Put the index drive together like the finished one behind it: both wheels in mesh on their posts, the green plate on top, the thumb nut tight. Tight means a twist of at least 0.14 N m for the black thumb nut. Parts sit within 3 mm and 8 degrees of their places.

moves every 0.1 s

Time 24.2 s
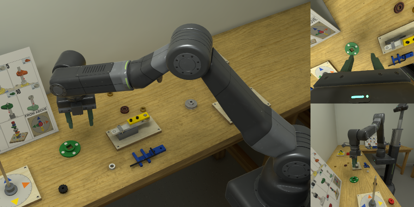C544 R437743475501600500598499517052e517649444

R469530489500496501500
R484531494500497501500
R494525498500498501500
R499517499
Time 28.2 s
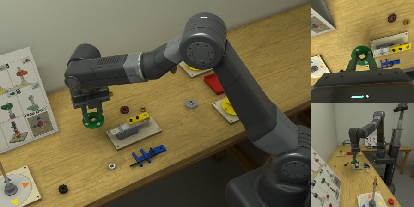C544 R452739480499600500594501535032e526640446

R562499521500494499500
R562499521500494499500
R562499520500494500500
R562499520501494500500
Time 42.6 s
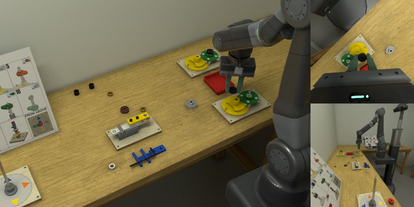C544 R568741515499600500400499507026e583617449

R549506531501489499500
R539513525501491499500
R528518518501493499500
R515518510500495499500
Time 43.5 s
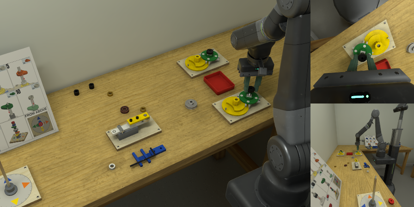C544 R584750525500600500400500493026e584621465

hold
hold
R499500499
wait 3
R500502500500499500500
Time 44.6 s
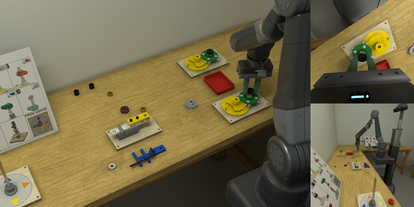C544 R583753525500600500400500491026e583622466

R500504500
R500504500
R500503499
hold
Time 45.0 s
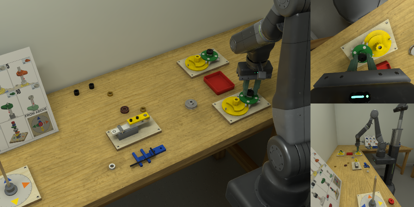C544 R583754525500600500400500491026e583622468

hold
R500500500500525500500
R500500500500550500500
R500500500500558500500
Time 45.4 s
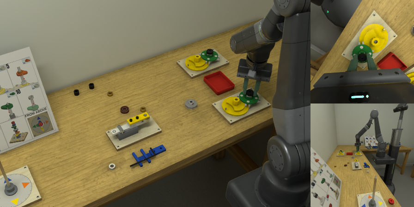C544 R583754525500600500408500538026e583622468

R500500500500559500500
R500500500500559500500
R500500500500559500500
R500500500500559500500
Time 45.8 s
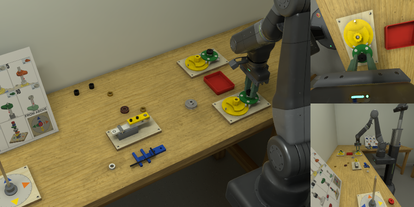C544 R583754524500600500473500596026e583622468

R500500500500559500500
R500500500500559500500
R500500500500559500500
R499500500500559500500
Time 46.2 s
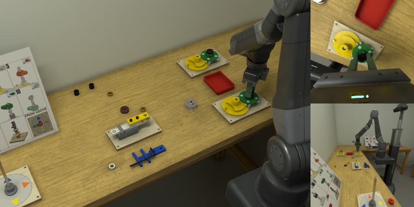C544 R583754524500600500558500581026e583622468

R499500500500559500500
R499500500500559500500
R499500500500559500500
R499500500500559500500
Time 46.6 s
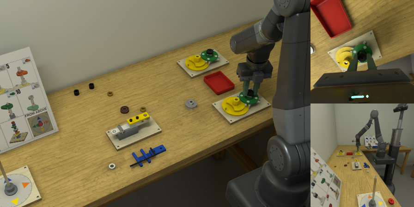C544 R583754524500600500600500505026e583622468

R499500500500559500500
R499500500500559500500
R500500500500559500500
R500500500500559500500
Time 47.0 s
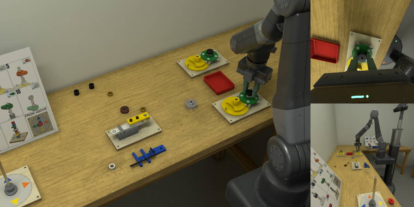C544 R583754524500600500566500425026e583622468

R500500500500559500500
R500500500500559500500
R500500500500559500500
R500500500499559500500
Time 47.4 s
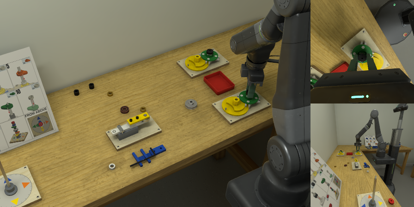C544 R583754524500600500483500402026e583622468

R500500500499559500500
R500500500500559500500
R500500500500555500500
R500500500500534500500
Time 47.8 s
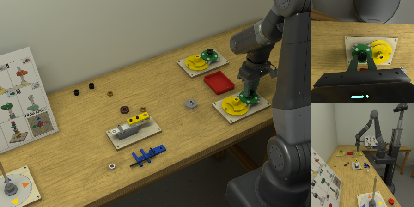C544 R583754525500600500416500446026e583622468

R499500500500512500500
hold
hold
R500500500500500501510
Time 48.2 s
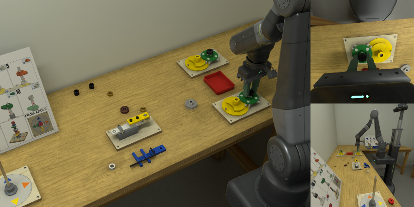C544 R583754525500600500413501450026e583622468

R500500500500500501508
hold
R499500500500499500500
hold
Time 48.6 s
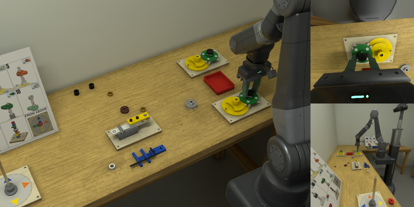C544 R583754525500600500414501450034e583622468

hold
R501499499500496500500
R501499499500475500500
R500499499500453500500
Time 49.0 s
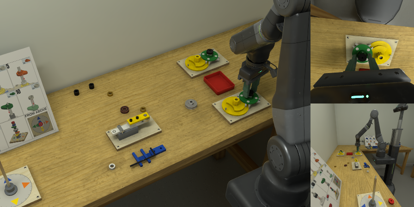C544 R583754525500600500430500429034e583622468

R500500499500443500500
R500500499500441500500
R500500500499441500500
R500499500500441500500
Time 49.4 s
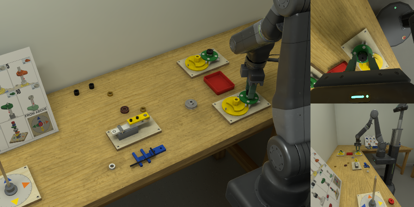C544 R583754525500600500511500401034e583622468

R500499499500441500500
R500499499500441500500
R500500500500441500500
R500500499500441500500
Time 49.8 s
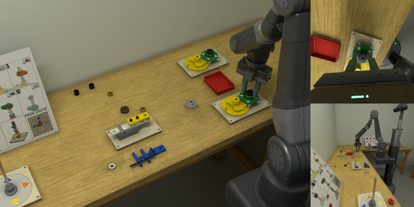C544 R583754525500600500585500447034e583622468

R500500499500441500500
R500499499500441500500
R500499500500441500500
R500500500500441500500
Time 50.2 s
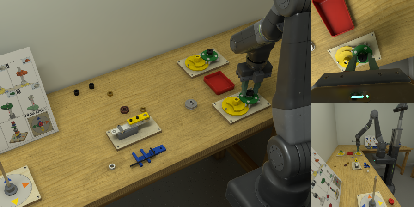C544 R583754525500600500594500534034e583622468

R500500499500441500500
R500499499500441500500
R500499499500441500500
R500500499500441500500
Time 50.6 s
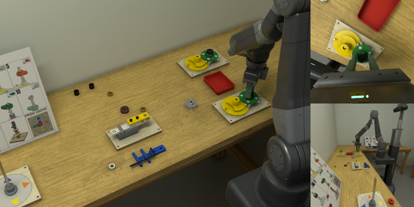C544 R583754525500600500532501595034e583622468

R500500499501441500500
R500500500501441500500
R501499500500441500500
R500499499500441500500
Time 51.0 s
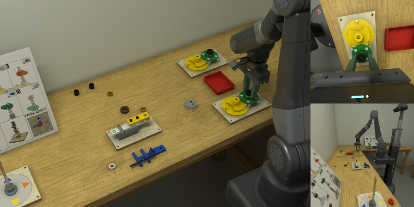C544 R583754525500600500446500584034e583622468

R500500499500441500500
R500500499500441500500
R500499500500442500500
R500499499501446500500
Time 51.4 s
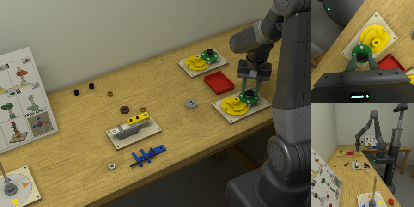C544 R583754525500600500401500512034e583622468

R500500499501466500500
R500500499500488500500
hold
hold
R500499499500500500466
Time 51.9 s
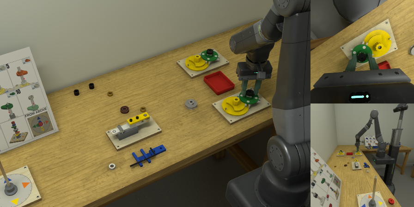C544 R583754525500600500400500491034e583622468

hold
hold
R500500500
hold
hold
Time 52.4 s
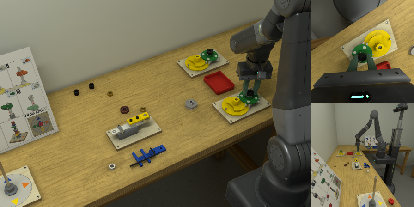C544 R583754525500600500400500491026e583622468

R500500500500504500500
R500500500500525500500
R499500500500548500500
R499500500500557500500
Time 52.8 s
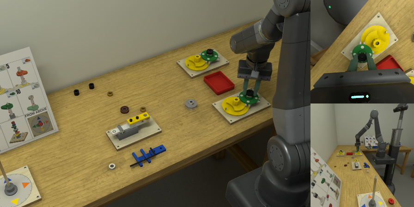C544 R583754525500600500404500528025e583622468

R499500500501559500500
R499500500501560500500
R499500500500559500500
R499500500500559500500
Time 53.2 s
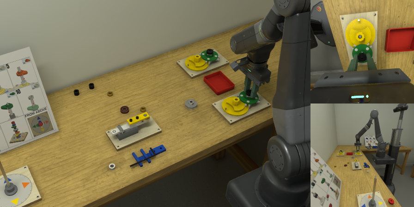C544 R584754525500600500461500592025e583622468

R499500500500560500500
R498500500500560500500
R498500501500559500500
R498500501500559501500
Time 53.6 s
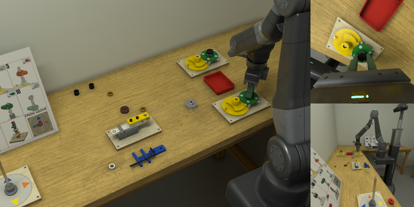C544 R584754524501600500548500587025e583622468

R499500501500559501500
R499500501500559500500
R499500501500560500500
R499500501501560501500
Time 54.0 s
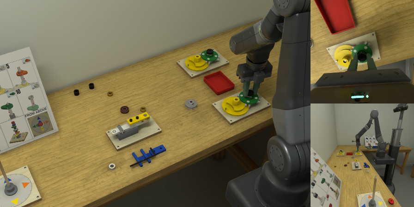C544 R583754524501600500599499516025e583622468

R499500501501559501500
R499500501500559501500
R499500501500559500500
R500500501501559500500
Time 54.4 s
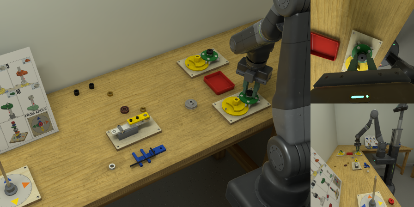C544 R583754524501600499575499433025e583622468

R500500501501560500500
R500500501501560500500
R500500501501559500500
R500500501501559500500
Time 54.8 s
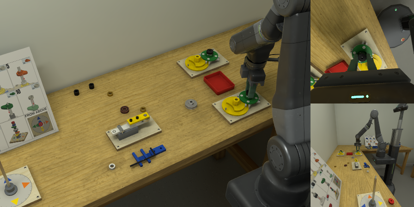C544 R583754524500600500494500400025e583622468

R500500501500559500500
R500500500500559500500
R500500500501555500500
R500500500500534500500
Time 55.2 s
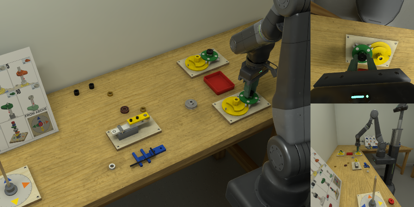C544 R583754525500600500420500441025e583622468

R500500500500512500500
hold
hold
R500500500500500500510
R500500500500500500508
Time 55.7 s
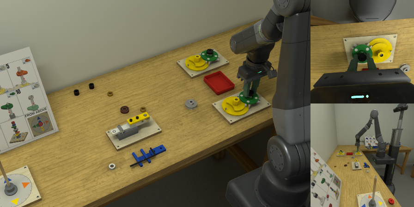C544 R583754525500600500414500450025e583622468

hold
hold
R500500499500496500500
R500500499500475500500
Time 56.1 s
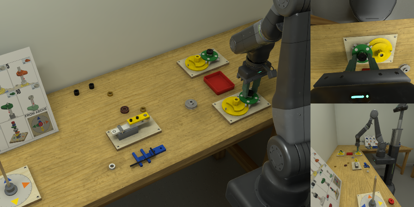C544 R583755525500600500415500447033e583623468

R500500499500453500500
R500499499500443500500
R500499499500441500500
R500499499500441500500
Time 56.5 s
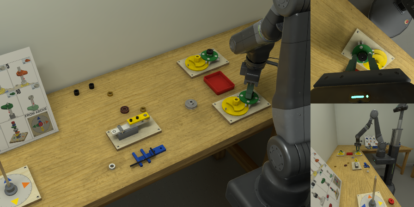C544 R583755525500600500478500402033e583623468

R500500499500441500500
R500500500500441500500
R500500500500441500500
R500499499500441500500
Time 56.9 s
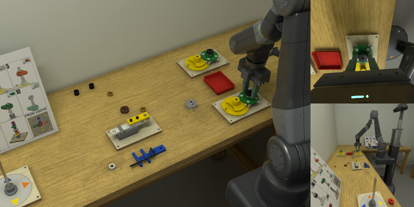C544 R583755525500600500563500422033e583623468

R500499499500441500500
R500500499500441500500
R500500500500441500500
R500500499500441500500
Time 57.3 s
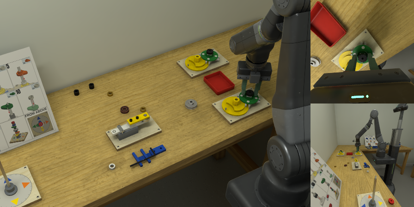C544 R583755525500600500600500501033e583622468

R500499499500441500500
R500499499500441500500
R500500500500441500500
R500500500500441500500
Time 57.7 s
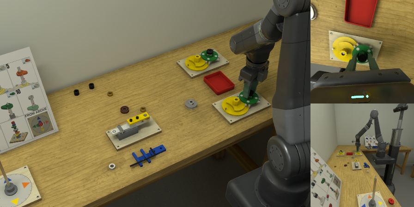C544 R583755525500600500562500579033e583622468

R501499499500442500500
R501499499500442500500
R500500499500441500500
R500500500500441500500
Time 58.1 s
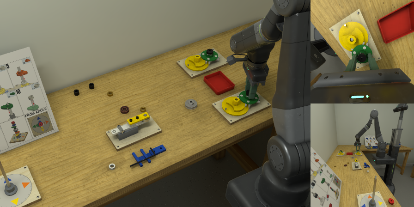C544 R583755525500600500477500597033e583623468

R500499500501441500500
R500499499501441500500
R500500499500441500500
R500500499500441500500
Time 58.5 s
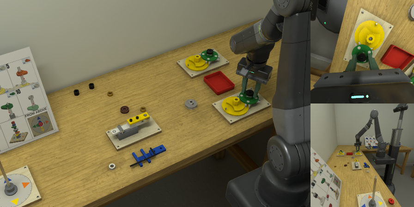C544 R583755525500600500410500543033e583623468

R500500499500445500500
R500499499500466500500
R500499500500488500500
hold
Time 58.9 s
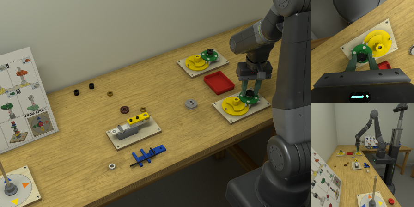C544 R583755525500600500400500491033e583623468

R500500499
R500500499500501500466
hold
hold
hold
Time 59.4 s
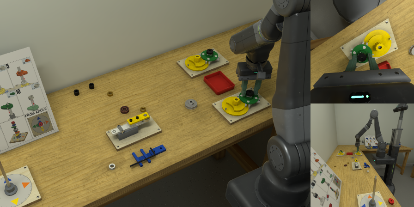C544 R583755525500600500400500492027e583623469

hold
hold
R500499499500504500500
R500500499500524500500
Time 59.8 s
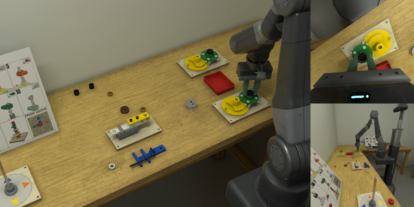C544 R583755525500600500400500494026e583623468

R499500499501547500500
R499500499500557500500
R499500499500559500500
R499500499500559500500
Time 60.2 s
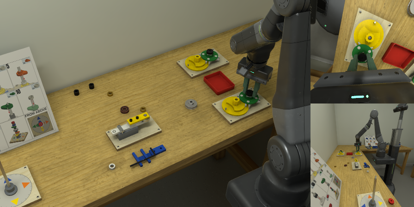C544 R584755525500600500425500567026e583623468

R498500500500559500500
R498500500500559500500
R498500500500559500500
R498500500500560500500
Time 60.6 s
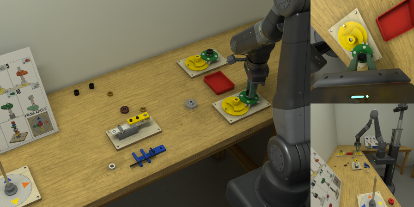C544 R584755524500600500505500600026e583623468

R498500501500560500500
R498500501500559500500
R498500501500559500500
R498500501501559501500
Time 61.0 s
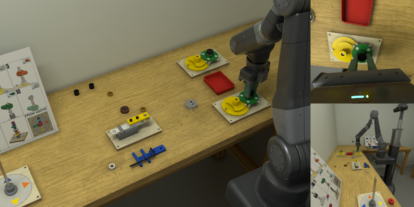C544 R584755524501600500582500557026e583623468

R498500502501559501500
R499500502500559500500
R499500502501559500500
R499500502501559500500
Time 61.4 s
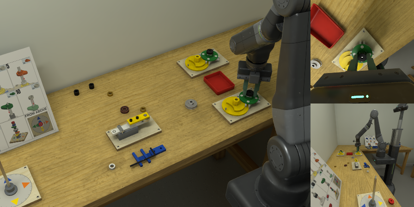C544 R583755524500600500596500472026e583623468

R499500502501559500500
R500500502501559500500
R500500502500559500500
R500500501500559500500
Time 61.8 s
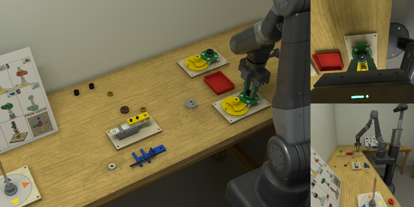C544 R583755524500600500538500407026e583623468

R500500501500559499500
R501500501500559499500
R501500501500559500500
R501500500500559500500
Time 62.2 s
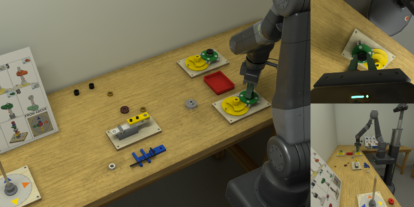C544 R583755525500600500451500413026e583623469

R500500500500555500500
R500500500500534500500
R500500499500512500500
hold
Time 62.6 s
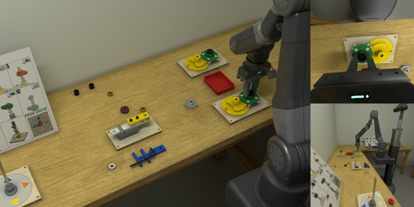C544 R583755525500600500414500449025e583623468

hold
R500500499500500500510
R500500499500500500508
hold
hold
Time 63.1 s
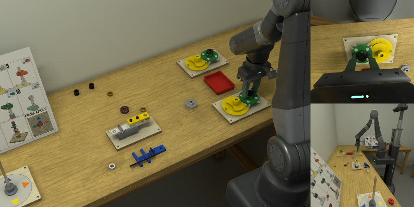C544 R583755525500600500414500449035e583623468

R500500500500496500500
R500499500500475500500
R500499499500453500500
R500499499500443500500
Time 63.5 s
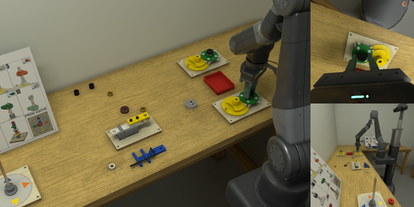C544 R583755525500600500447500415033e583623468

R500500499500441500500
R500500500500441500500
R500500500500441500500
R500499499500441500500
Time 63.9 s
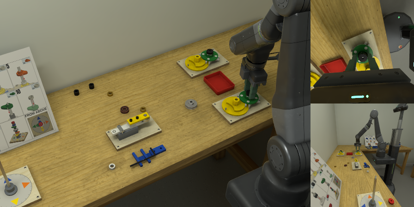C544 R583755525500600500533500406033e583623469

R500499499500441500500
R500500499500441500500
R501500499500441500500
R501500499500441500500
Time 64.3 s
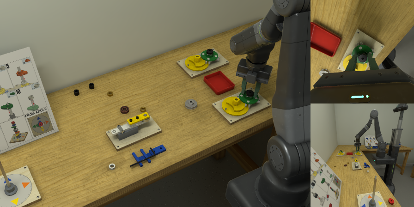C544 R583755525500600500595500468033e583623468

R500499500500442500500
R500499500500442500500
R500500499500441499500
R500500499500441499500
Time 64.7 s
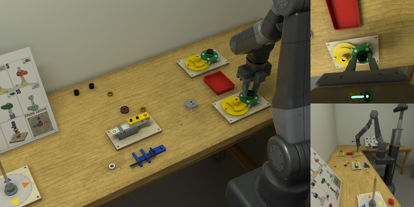C544 R583755525500600500585500553033e583623469

R500499499500441500500
R500499500500441500500
R500500500500441500500
R500500499500441500500
